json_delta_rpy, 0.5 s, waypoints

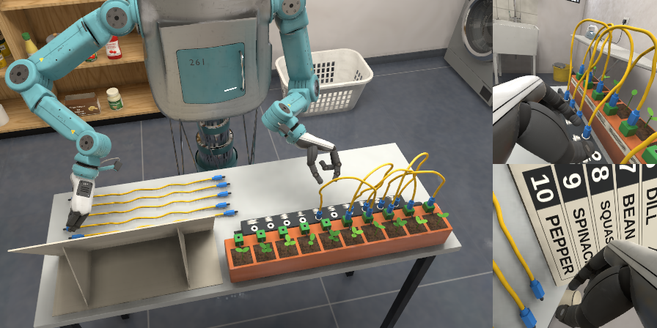R 456 -445 68, 3 -58 -82, 100 2 3, 14, tips 15 26 124, 15 67 125, 7 43 74. L 495 255 122, 79 0 -61, -4 -100 -5, 14, tips 15 -26 124, 15 -67 125, 7 -43 74. Base. Camera 1203 -108 987, -68 13 -72, 20 98 -1

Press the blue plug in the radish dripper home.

{"right": {"position": {"x": -0.3, "y": 0.2, "z": 0.0}, "thumb": {"thumb_x": 0.2, "thumb_y": 0.1, "thumb_z": 0.0}, "index": {"index_x": -0.1, "index_y": 0.0, "index_z": -0.2}, "middle": {"middle_x": -0.1, "middle_y": 0.1, "middle_z": 0.2}}, "left": {"position": {"x": 23.2, "y": 19.5, "z": -1.9}, "rotation": {"roll": -3.0, "pitch": -2.8, "yaw": 3.2}, "thumb": {"thumb_x": -0.7, "thumb_y": 0.6, "thumb_z": 0.1}, "index": {"index_x": -0.4, "index_y": -0.6, "index_z": -0.7}, "middle": {"middle_x": 0.0, "middle_y": -0.1, "middle_z": -0.1}}, "base": {"forward": 0.0, "left": 0.4, "turn_left": 0.0}}
